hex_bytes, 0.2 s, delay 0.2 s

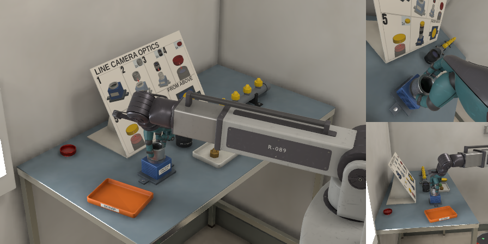R -71 987 1520, 0 100 1, 42 0 91, 43, tips 16 17 122, 24 75 123, 6 75 123, -8 29 64, -17 31 57. Camera 1079, 0 51 86, 100 -1 0

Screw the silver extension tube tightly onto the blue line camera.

8087FB80181E80A9BDB31800800800800800800800800800800800800800800800
